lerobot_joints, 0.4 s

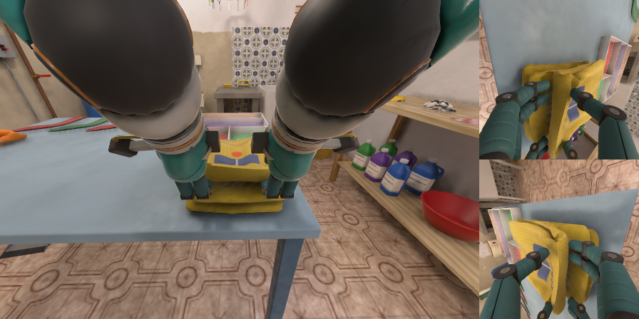R joints 107 38 -114 120 -139 67 123, 470 -59 77, 65 2 -76, -76 -4 -65, 30, tips 0 -24 145, 12 23 146, -12 23 147. L joints 116 33 -123 121 -136 63 135, 465 69 79, 65 3 -76, 76 3 65, 30, tips 0 25 145, 12 -22 147, -12 -22 147. Torso joints 485. Base. Head 0 29. Camera 199 0 249, 88 0 -48, 0 -100 0
{"right_j1.pos": 106.8, "right_j2.pos": 37.6, "right_j3.pos": -113.6, "right_j4.pos": 120.0, "right_j5.pos": -139.5, "right_j6.pos": 67.2, "right_j7.pos": 122.7, "right_grip.pos": 24, "right_thumb_x.pos": 0.0, "right_thumb_y.pos": -24.3, "right_thumb_z.pos": 145.5, "right_index_x.pos": 11.5, "right_index_y.pos": 22.8, "right_index_z.pos": 146.5, "right_middle_x.pos": -11.5, "right_middle_y.pos": 22.9, "right_middle_z.pos": 146.8, "left_j1.pos": 115.9, "left_j2.pos": 32.7, "left_j3.pos": -123.0, "left_j4.pos": 120.6, "left_j5.pos": -136.2, "left_j6.pos": 62.8, "left_j7.pos": 135.3, "left_grip.pos": 24, "left_thumb_x.pos": 0.0, "left_thumb_y.pos": 25.5, "left_thumb_z.pos": 145.3, "left_index_x.pos": 11.5, "left_index_y.pos": -22.3, "left_index_z.pos": 146.9, "left_middle_x.pos": -11.5, "left_middle_y.pos": -21.9, "left_middle_z.pos": 146.7, "t1.pos": 485.3, "forward.pos": 0.0, "left.pos": 0.0, "turn_left.pos": 0.0, "pan.pos": -0.1, "tilt.pos": 28.6}

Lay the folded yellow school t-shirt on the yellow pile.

{"right_j1.pos": 106.4, "right_j2.pos": 37.3, "right_j3.pos": -113.4, "right_j4.pos": 122.9, "right_j5.pos": -140.2, "right_j6.pos": 69.6, "right_j7.pos": 124.8, "right_grip.pos": 43, "right_thumb_x.pos": 0.0, "right_thumb_y.pos": -36.3, "right_thumb_z.pos": 145.5, "right_index_x.pos": 11.5, "right_index_y.pos": 34.8, "right_index_z.pos": 146.5, "right_middle_x.pos": -11.5, "right_middle_y.pos": 34.9, "right_middle_z.pos": 146.8, "left_j1.pos": 115.9, "left_j2.pos": 32.0, "left_j3.pos": -122.9, "left_j4.pos": 123.2, "left_j5.pos": -136.6, "left_j6.pos": 64.9, "left_j7.pos": 137.7, "left_grip.pos": 43, "left_thumb_x.pos": 0.0, "left_thumb_y.pos": 36.5, "left_thumb_z.pos": 145.3, "left_index_x.pos": 11.5, "left_index_y.pos": -35.3, "left_index_z.pos": 146.9, "left_middle_x.pos": -11.5, "left_middle_y.pos": -34.9, "left_middle_z.pos": 146.7, "t1.pos": 486.4, "forward.pos": 0.1, "left.pos": 0.0, "turn_left.pos": 0.0, "pan.pos": 0.0, "tilt.pos": 28.6}
